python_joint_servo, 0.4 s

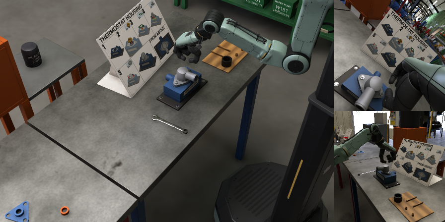R joints -32 -5 118 -13 -83 14, 465 202 151, -5 -10 -99, 97 25 -7, 5, tips 22 39 129, 24 74 131, 8 52 90, -13 48 80. Torso joints 844. Camera -530 1148 1276, 53 -44 -72, -65 -76 -1
arm.servo_j([-0.555, -0.083, 2.062, -0.229, -1.445, 0.237])
arm.gripper.move(0.005)
arm.move_thumb(0.022, 0.039, 0.129)
arm.move_index(0.024, 0.074, 0.131)
arm.move_middle(0.008, 0.052, 0.090)
arm.move_ring(-0.013, 0.048, 0.080)
torso.move(0.844)

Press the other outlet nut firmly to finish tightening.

arm.servo_j([-0.741, -0.135, 2.047, -0.429, -1.268, 0.219])
arm.move_thumb(0.023, 0.039, 0.128)
arm.move_index(0.024, 0.073, 0.130)
